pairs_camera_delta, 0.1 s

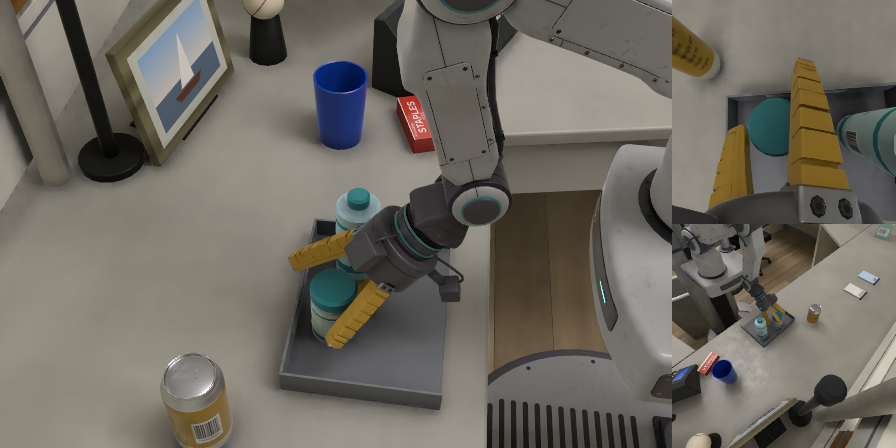R -10 93 923, -64 54 56, -4 -74 67, 91. Camera 1541, 0 -67 -74

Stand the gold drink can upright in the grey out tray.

position x=+0 y=+0 z=+0 rotation rx=+0.0 ry=+0.0 rz=+0.1 grip=+3
